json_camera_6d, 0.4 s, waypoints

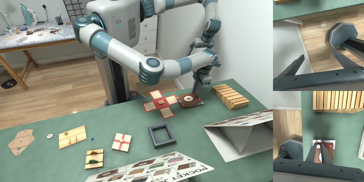R 380 6 893, 4 70 71, 13 70 -70, 21. L 437 -247 1041, -7 54 84, -98 12 -16, 128. Base. Camera 707, -4 -69 -72
{"right": {"position": [0.380, 0.006, 0.893], "rotation": [0.991, -0.120, 0.062, 0.129, 0.705, -0.698], "gripper": 0.021}, "left": {"position": [0.437, -0.247, 1.041], "rotation": [0.189, 0.834, -0.518, -0.979, 0.120, -0.162], "gripper": 0.128}, "base": [0.000, 0.000, 0.000]}

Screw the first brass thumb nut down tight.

{"right": {"position": [0.379, 0.005, 0.894], "rotation": [0.423, -0.663, 0.617, 0.905, 0.277, -0.323], "gripper": 0.021}, "left": {"position": [0.437, -0.246, 1.041], "rotation": [0.189, 0.835, -0.517, -0.979, 0.121, -0.162], "gripper": 0.128}, "base": [0.000, 0.000, 0.000]}
